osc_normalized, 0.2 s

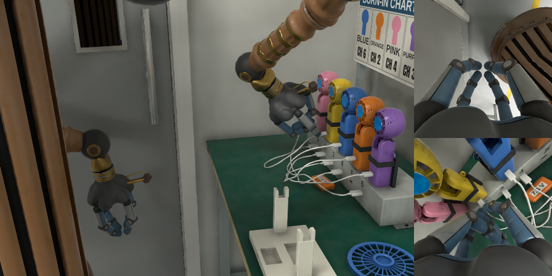R 740 33 915, 62 -33 -71, -63 34 -70, 0, tips 0 35 114, 9 4 176, -1 -8 139, -9 4 176. L 205 281 670, 16 0 -99, 34 -94 6, 16, tips 0 18 179, 18 0 178, 0 -18 179, -17 0 178. Base. Camera -193 -755 1386, 52 76 -38, 81 -58 -4

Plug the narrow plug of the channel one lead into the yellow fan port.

[0.008, -0.007, 0.006, 0.000, 0.000, 0.000, 1.00, 0.000, 0.000, 0.000, 0.000, 0.000, 0.000, 0.000, 0.000, 0.000, 0.000, 0.000, 0.000, 0.000, 0.000, 0.000, 0.000, 0.000, 0.000, 0.84, 0.000, 0.000, 0.000, 0.000, 0.000, 0.000, 0.000, 0.000, 0.000, 0.000, 0.000, 0.000, 0.000, 0.000, 0.000]
